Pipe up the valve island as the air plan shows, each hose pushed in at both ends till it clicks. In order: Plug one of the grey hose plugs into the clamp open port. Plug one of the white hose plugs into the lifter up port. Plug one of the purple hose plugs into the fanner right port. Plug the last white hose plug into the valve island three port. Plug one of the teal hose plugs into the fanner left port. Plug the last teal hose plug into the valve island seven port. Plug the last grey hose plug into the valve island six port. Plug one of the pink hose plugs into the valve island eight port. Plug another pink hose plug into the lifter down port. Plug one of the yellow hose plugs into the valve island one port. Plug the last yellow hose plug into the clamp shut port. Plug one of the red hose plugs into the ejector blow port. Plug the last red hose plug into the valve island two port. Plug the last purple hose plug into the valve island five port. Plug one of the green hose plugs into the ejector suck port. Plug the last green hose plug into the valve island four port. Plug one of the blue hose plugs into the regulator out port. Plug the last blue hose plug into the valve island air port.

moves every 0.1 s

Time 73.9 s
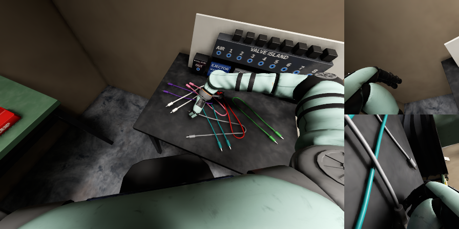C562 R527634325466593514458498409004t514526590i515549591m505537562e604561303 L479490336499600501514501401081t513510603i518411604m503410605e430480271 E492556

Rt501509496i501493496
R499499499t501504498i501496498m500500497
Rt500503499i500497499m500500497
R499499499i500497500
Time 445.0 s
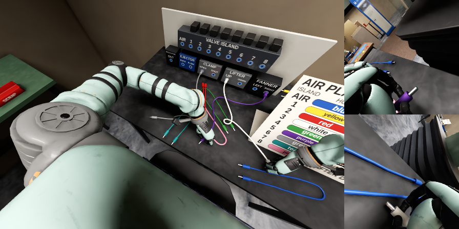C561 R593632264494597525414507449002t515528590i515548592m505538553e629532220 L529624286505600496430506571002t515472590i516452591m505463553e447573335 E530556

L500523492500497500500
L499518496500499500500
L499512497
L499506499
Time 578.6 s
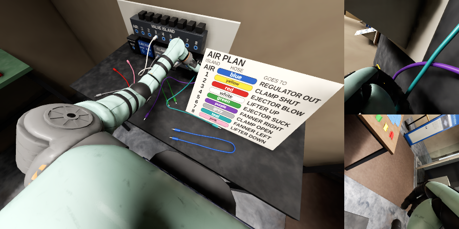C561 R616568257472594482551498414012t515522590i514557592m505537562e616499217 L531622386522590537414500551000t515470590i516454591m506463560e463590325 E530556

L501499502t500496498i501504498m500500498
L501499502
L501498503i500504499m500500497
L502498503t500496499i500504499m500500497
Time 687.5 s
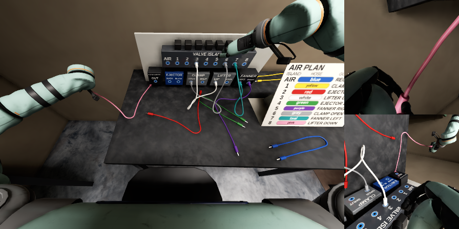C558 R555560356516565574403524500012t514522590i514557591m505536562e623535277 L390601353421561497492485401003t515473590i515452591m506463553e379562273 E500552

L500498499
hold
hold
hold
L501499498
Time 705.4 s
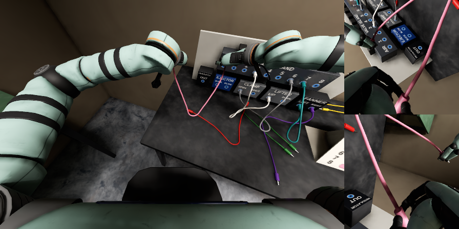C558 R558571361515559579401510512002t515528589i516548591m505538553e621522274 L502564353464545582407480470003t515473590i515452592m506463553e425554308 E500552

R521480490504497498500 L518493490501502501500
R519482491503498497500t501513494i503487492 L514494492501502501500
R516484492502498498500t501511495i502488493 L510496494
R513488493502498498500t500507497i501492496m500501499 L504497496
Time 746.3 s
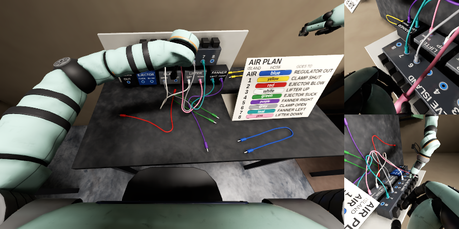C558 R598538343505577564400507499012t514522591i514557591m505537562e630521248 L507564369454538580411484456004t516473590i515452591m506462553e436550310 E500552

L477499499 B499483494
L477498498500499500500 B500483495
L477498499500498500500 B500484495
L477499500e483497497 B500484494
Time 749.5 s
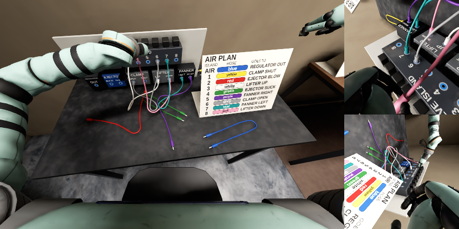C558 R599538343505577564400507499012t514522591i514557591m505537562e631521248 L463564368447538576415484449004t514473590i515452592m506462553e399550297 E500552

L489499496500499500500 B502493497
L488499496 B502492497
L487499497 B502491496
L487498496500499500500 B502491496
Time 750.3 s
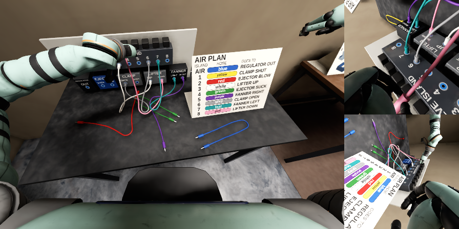C558 R599538343505577564400507499012t514522591i514557591m505537562e631521248 L451564365445538575417484447004t514473590i515452592m506462553e390547290 E500552

L482499494500498500500 B503487495
L481498494 B503487494
L480499494500499500500 B503486494
L479499493 B503485494
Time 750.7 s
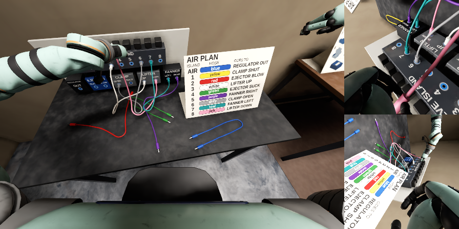C558 R599538343505577564400507499012t514522591i514557591m505537562e632521248 L444564363444538574417484446004t514473590i515452592m506462553e385545284 E500552

L478498493500498500500 B503485494
L478498493 B503485494
L478498493500499500500 B503484494
L478499493500498500500 B503484494
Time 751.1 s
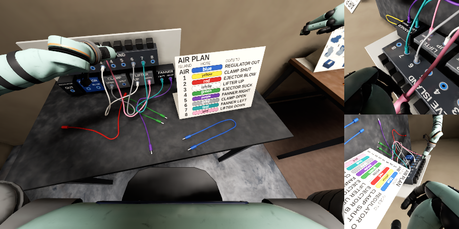C558 R599538343505577564400507499012t514522591i514557591m505537562e631521248 L433564360443538573419484444004t514473590i515452592m506462553e379543275 E500552

L478499492 B503484493
L477499492500499500500 B504484493
L477498492500498500500 B504484494
L477499493 B503484494
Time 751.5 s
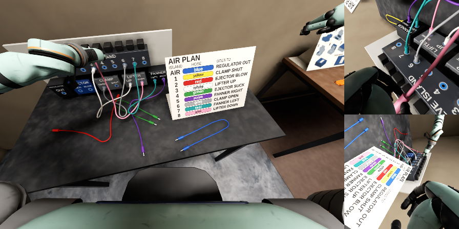C558 R599538343505577564400507499012t514522591i514557591m505537562e631521248 L423564357441538571420484442004t514473590i515452592m506462553e374539267 E500552

L477499492500499500500 B503483493
L478498491500498500500 B503483493
L479498491 B503484493
L478498491500499500500t502494498i502507496 B503484494
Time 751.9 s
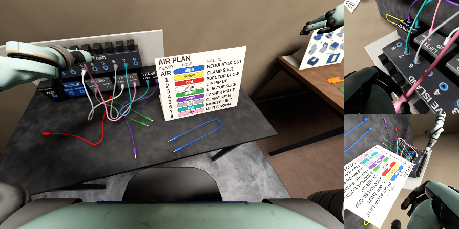C558 R599538343505577564400507499012t514522591i514557591m505537562e631521248 L413564353439538570421484441004t514473590i515452592m506462553e371535257 E500552

L477499492 B504484494
L478499492500498500500 B504485494
L480499493 B503485494
L480499492499499500500 B503485494
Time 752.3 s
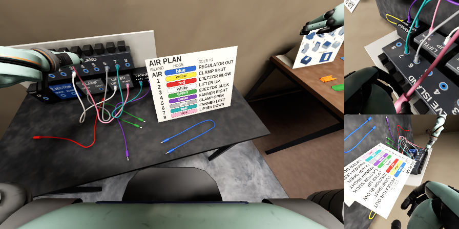C558 R599538343505577564400507499012t514522591i514557591m505537562e631521248 L403564350438538569422484439004t515473590i517452592m506462553e370530248 E500552

L481498491499499500500 B503486494
L482498492500498500500 B502487494
L482499492 B502487495
L483499492 B503488495
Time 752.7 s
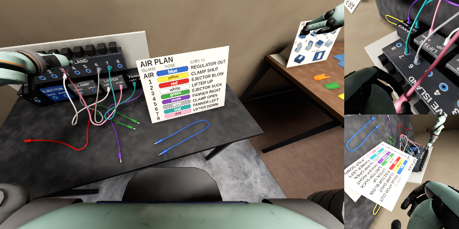C558 R599538343505577564400507499012t514522591i514557591m505537562e631521248 L395564347437538567424484438004t515473590i517452592m506462553e370525242 E500552

L484499493500499499500 B503489495
L485499495 B502489496
L486498494500499500500 B502489496
L487498493 B502490496
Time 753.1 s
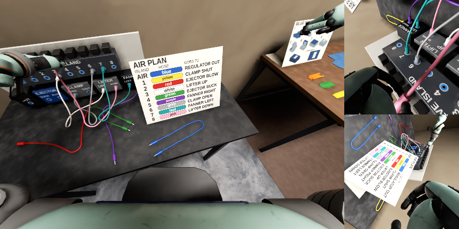C558 R599538343505577564400507499012t514522591i514557591m505537562e631521248 L389564345436539567424484437004t515473590i517452592m506462553e372521237 E500552

L489499494 B502492497
L490499495500499500500 B501493497
L489499495 B501493497
L491499495 B501494498
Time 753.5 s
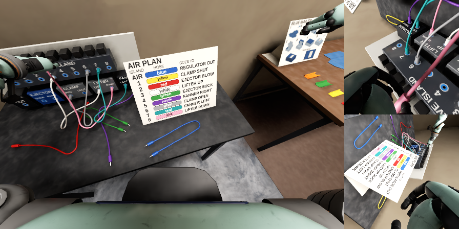C558 R599538343505577564400507499012t514522591i514557591m505537562e631521248 L384564343436539566425484436004t515473590i517452592m506462553e372518234 E500552

L493498496 B501495498
L494498497500499500500 B501496498
L496499498 B501497499
L497499498 B501498499
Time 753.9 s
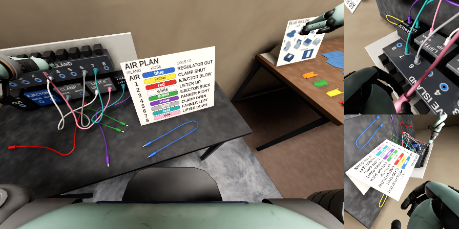C558 R599538343505577564400507499012t514522591i514557591m505537562e631521248 L381564342435539566425484435004t515473590i517452592m506462553e373517233 E500552

hold
L499499498
hold
hold
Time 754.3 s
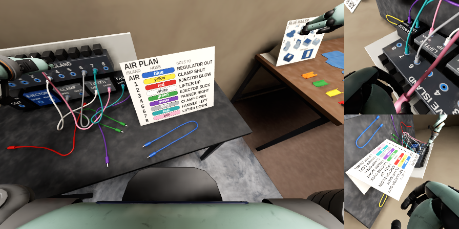C558 R599538343505577564400507499012t514522591i514557591m505537562e631521248 L381564341435539566425484435004t515473590i517452592m506462553e373517233 E500552

hold
hold
L506498502499497501500
L512498504496494503500
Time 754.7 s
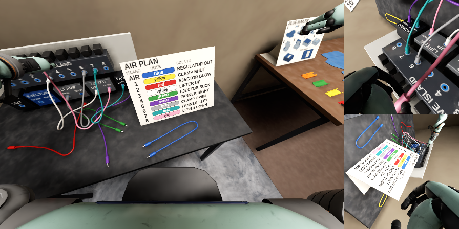C558 R599538343505577564400507499012t514522591i514557591m505537562e631521248 L383563342433539563428482433004t515473590i517452592m506462553e373518234 E500552

L518500506494492504500
L522500508493490504500
L523500508492488505500t501492497i500508495
L523500507492488505500t502490496i501509494
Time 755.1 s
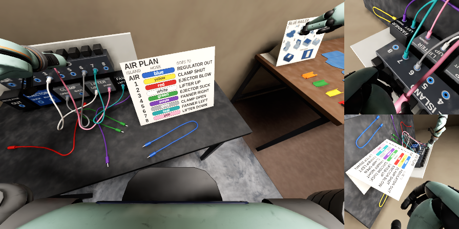C558 R599538343505577564400507499012t514522591i514557591m505537562e631521248 L392564345421540546440469426004t515473590i516452591m506462553e370529248 E500552

L522500508492488505500t502488495i501511493
L522500509492489506500t502487494i502512492
L522500509492490506500t502486493i500514491
L522501509491490505500t502485492
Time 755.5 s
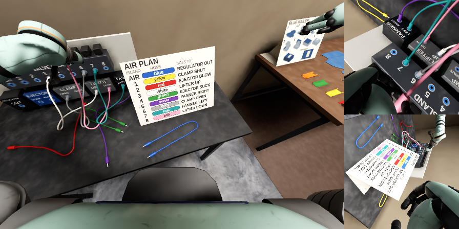C558 R599538343505577564400507499012t514522591i514557591m505537562e631521248 L401565349412539528456455422003t516472590i515452591m506462553e375540268 E500552

L522504509489491503500i503513492
L522507509488494502500
L522510509487495502500t501487494i502512493
L520512509487495502500t501489495i502511494
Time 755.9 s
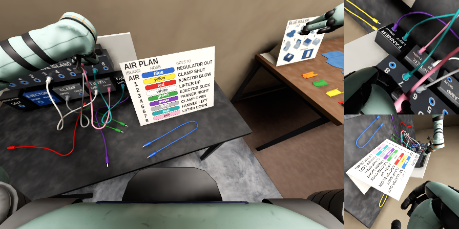C558 R599538343505577564400507499012t514522591i514557591m505537562e631521248 L411569353409539511465439429003t516472590i517452591m506462553e386542285 E500552

L518514509487495502500t501488494i502512493
L516515509487495502500t501486493i501513491
L513515507487496501500i501514490
L510515505487497500500i502514491
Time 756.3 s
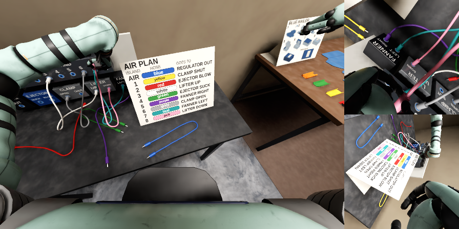C558 R599538343505577564400507499012t514522591i514557591m505537562e631521248 L418577357408538496471424441003t516472590i516452591m506462553e398544296 E500552

L507515503487500498500
L505515503487502497500
L503515503487503496500
L502515502487503496500
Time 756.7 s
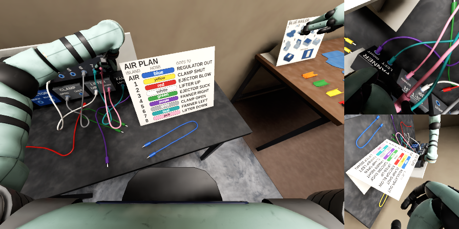C558 R599538342505577564400507499012t514522591i514557591m505537562e631521248 L420584359409541490466415459003t516472590i516452591m506462553e404547300 E500552

L502515502488503496500
L501513501490502497500
L500509500492502498500
L500506499494502498500t501487494i502512493
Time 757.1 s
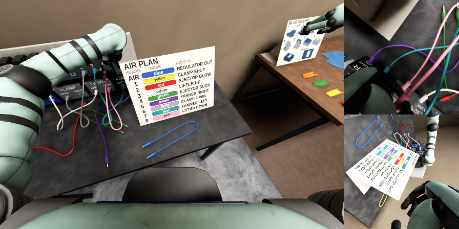C558 R599538342505577564400507499012t514522591i514557591m505537562e631521247 L421589360410542487462412472003t516472590i516452591m506462553e409550302 E500552

L499502499t500492496i501508495m500500499
Lt500495498i500506497
L499499498i501506497
hold
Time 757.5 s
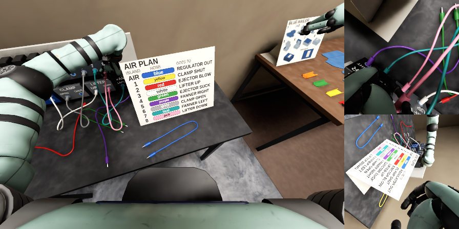C558 R599538342505577564400507499012t514522591i514557591m505537562e631521247 L421591360411543487461411475004t516473590i515452591m506462552e409551303 E500552

hold
hold
hold
hold
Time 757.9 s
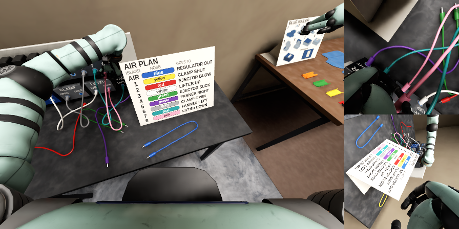C558 R599538342505577564400507499012t514522591i514557591m505537562e631521247 L421591360411543487461411475004t516473590i515452591m506462552e409551303 E500552

hold
hold
hold
hold
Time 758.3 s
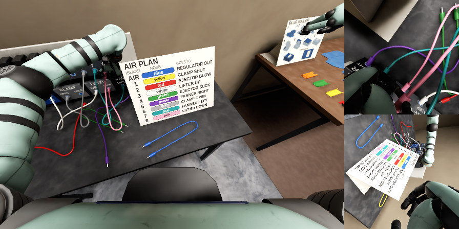C558 R599538342505577564400507499012t514522591i514557591m505537562e631521247 L421591360411543487461411475004t516473590i515452591m506462552e409551303 E500552

hold
hold
hold
hold
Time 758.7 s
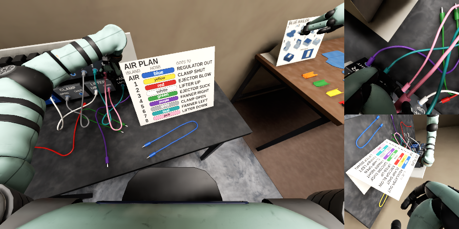C558 R599538342505577564400507499012t514522591i514557591m505537562e631521247 L421591360411543487461411475004t516473590i515452591m506462552e409551303 E500552

hold
hold
hold
hold
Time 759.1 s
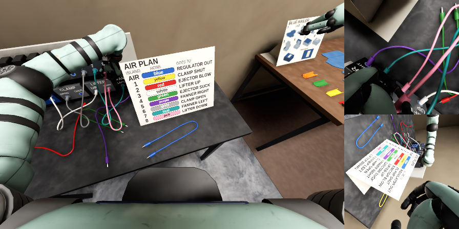C558 R599538342505577564400507499012t514522591i514557591m505537562e631521247 L421591360411543487461411475004t516473590i515452591m506462552e409551303 E500552

hold
hold
hold
hold
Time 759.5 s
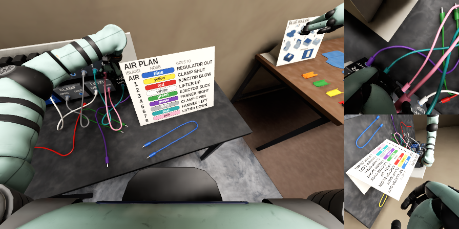C558 R599538342505577564400507499012t514522591i514557591m505537562e631521247 L421591360411543487461411475004t516473590i515452591m506462552e409551303 E500552

hold
hold
hold
hold
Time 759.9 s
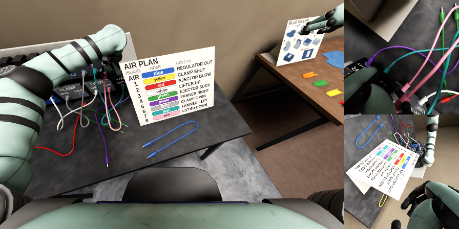C558 R599538342505577564400507499012t514522591i514557591m505537562e631521247 L421591360411543487461411475004t516473590i515452591m506462552e409551303 E500552

hold
hold
Lt499493497m500500501
hold
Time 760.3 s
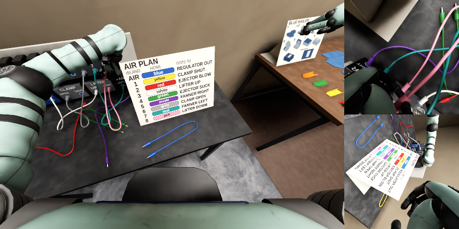C558 R599538342505577564400507499012t514522591i514557591m505537562e631521247 L421591360411543487461411475004t515473590i515452591m506462552e409551303 E500552

hold
hold
hold
hold
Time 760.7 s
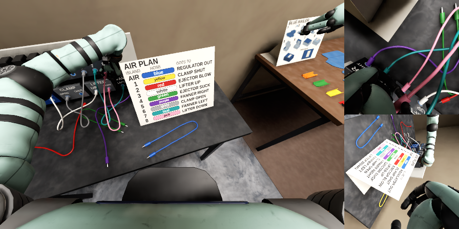C558 R599538342505577564400507499012t514522591i514557591m505537562e631521247 L421591360411543487461411475004t515473590i515452591m506462553e409551303 E500552

hold
hold
hold
hold
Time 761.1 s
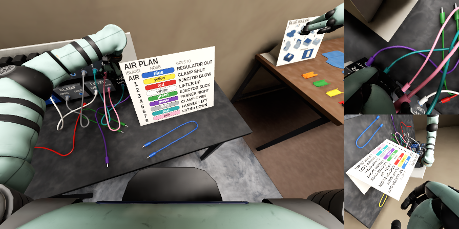C558 R599538342505577564400507499012t514522591i514557591m505537562e631521247 L421591360411543487461411475004t515473590i515452591m506462553e409551303 E500552

hold
hold
hold
hold
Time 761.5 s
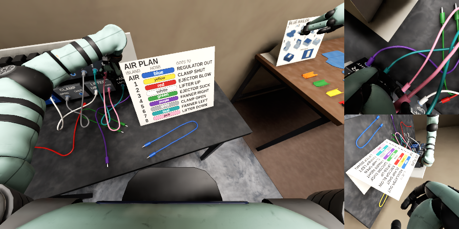C558 R599538342505577564400507499012t514522591i514557591m505537562e631521247 L421591360411543487461411475004t515473590i515452591m506462553e409551303 E500552

hold
hold
hold
hold
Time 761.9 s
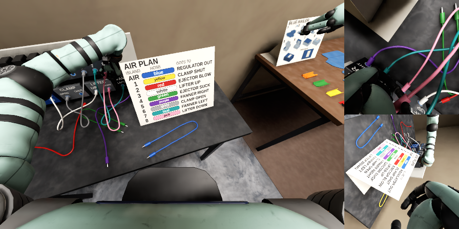C558 R599538342505577564400507499012t514522591i514557591m505537562e631521247 L421591360411543487461411475004t515473590i515452591m506462553e409551303 E500552

hold
hold
hold
hold
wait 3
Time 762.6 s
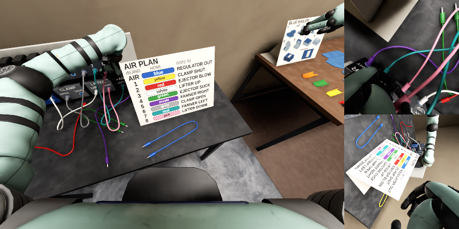C558 R599538342505577564400507499012t514522591i514557591m505537562e631521247 L421591360411543487461411475004t515473590i515452591m506462553e409551303 E500552

hold
hold
hold
hold
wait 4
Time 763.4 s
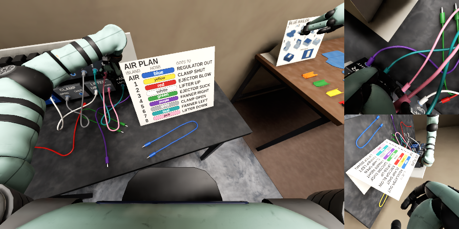C558 R599538342505577564400507499012t514522591i514557591m505537562e631521247 L421591360411543487461411475004t515473590i515452591m506462553e409551303 E500552

hold
hold
hold
hold
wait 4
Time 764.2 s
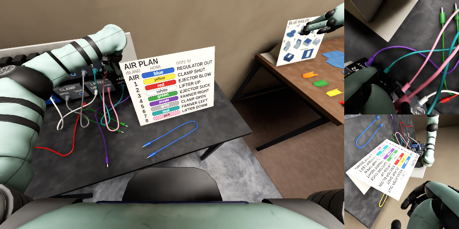C558 R599538342505577564400507499012t514522591i514557591m505537562e631521247 L421591360411543487461411475004t515473590i515452591m506462553e409551303 E500552

hold
hold
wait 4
L499498499
R499501499e500505504 L499497499
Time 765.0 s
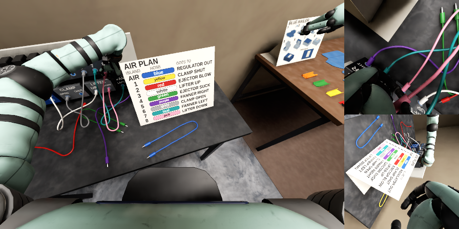C558 R599538342505577564400507499012t514522591i514557591m505537562e631520247 L421590360411543487461411475004t515473590i515452591m506462553e409550303 E500552

R499506499e501512505 Le500505502
R499511500e501517506 Le499506503
R499513500e501520505 Le498505504
R499514499e501522505 Le497505505
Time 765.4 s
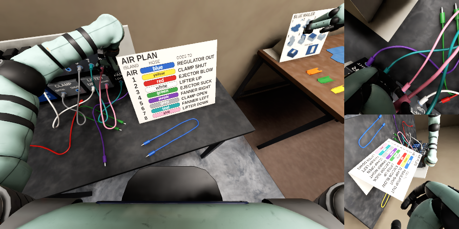C559 R599538340505577564400507499012t514522591i514557591m505537562e631521246 L421584357411543487461411475004t515473590i515452591m506462553e408546301 E500552

R499514498e501521504 Le497505505
R499512498500500500500e501518504 Lt501492496e498505504
R499509498e500514503 L499498498t501493497e500504504
R499504497e500510503 L499499498i501506497e501503503
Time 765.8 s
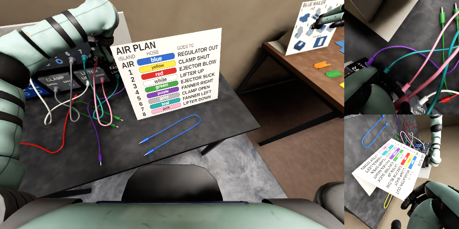C561 R599537337505577564400507499012t514522591i514557591m505537562e632521242 L421577353411543487461411475003t515473590i515452591m506462553e406541299 E500552

Re501507503
hold
R500499498
hold
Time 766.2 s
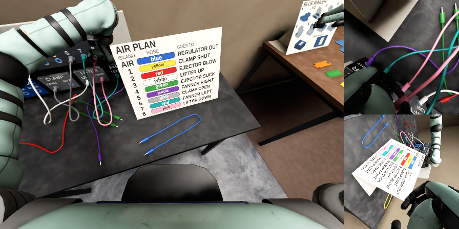C561 R599536336505577564400507499012t514522591i514557591m505537562e632522243 L421577353411543487461411475003t515473590i515452591m506462553e406541299 E500552

hold
L499500500498499501500
L498500501496498501500
L497499502495498502500e511495506
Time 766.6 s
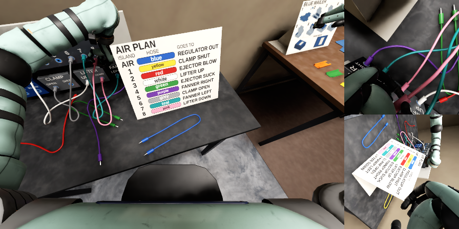C561 R599536336505577564400507499012t514522591i514557591m505537562e632522243 L420577354410541483463410478003t515473590i515452591m506462553e408541300 E500552

L497499503494498503500e514493507
L497500503494497503500e516496507
L497499503494497502500e517498507
L497499502493497502500t501491496i502508496e519499507
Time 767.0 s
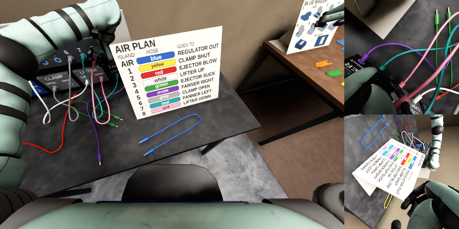C561 R599536336505577564400507499012t514522591i514557591m505537562e632522242 L419577355410535475467407486003t515473590i515452591m506462553e414537302 E500552

L497500502493497502500t501489495i502510494e520500507
L497500503494498502500t501488494i502511493e519501507
L497500502495498502500t502487493i502513492e518502506
L498499501497499502500t502485492i503514491e515501504
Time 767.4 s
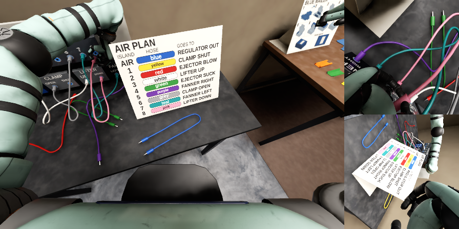C561 R599536336505577564400507499012t514522591i514557591m505537562e632522242 L418577357410530468471405493003t515472590i516452591m506462553e421537305 E500552

L498498500498499502500e512501503
Lt501489495i502510494
Lt501494497i501506497m500500499
hold
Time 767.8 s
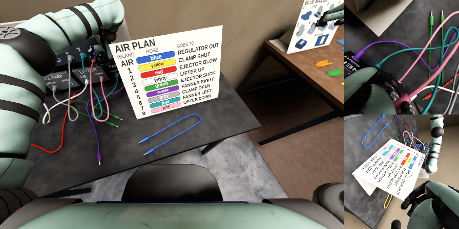C561 R599536336505577564400507499012t514522591i514557591m505537562e632522242 L418577357410528467472404494003t515472590i516452592m506462552e424536305 E500552

hold
L499499498
hold
hold
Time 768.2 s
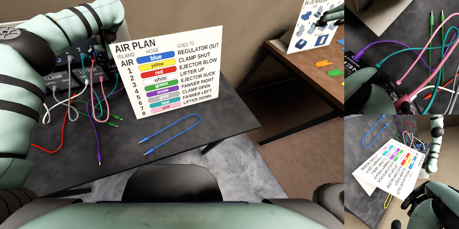C561 R599536336505577564400507499012t514522591i514557591m505537562e632522242 L418577357410528467472404494003t515473590i515452591m506462552e424536305 E500552

hold
hold
hold
hold
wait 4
